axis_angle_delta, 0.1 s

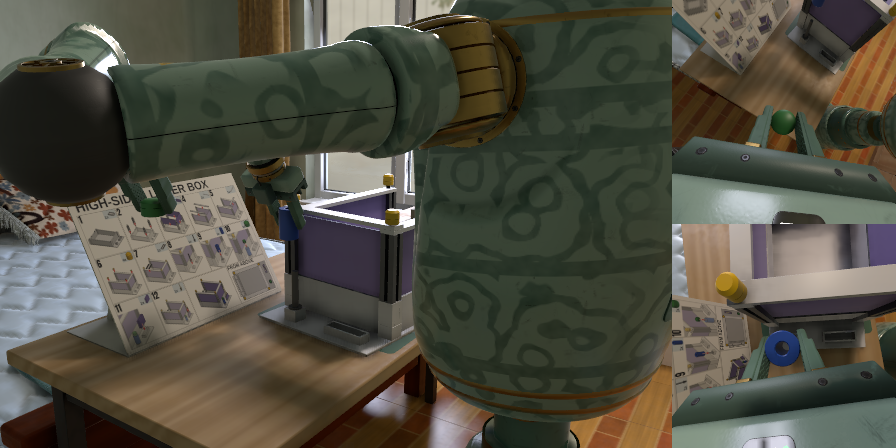R 520 -171 994, 0 -50 -86, -100 0 0, 36. L 456 219 1105, 17 -55 -82, -96 -29 0, 31. Base. Camera -163 767 1265, 51 -83 -23, -85 -53 0

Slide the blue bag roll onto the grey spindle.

right position: -0.1 -0.9 -3.3; rotation: 0.51 -0.76 0.41 0.3; gripper: 2.6
left position: 0.0 0.0 0.0; gripper: 2.1
base: 0.0 0.0 0.0
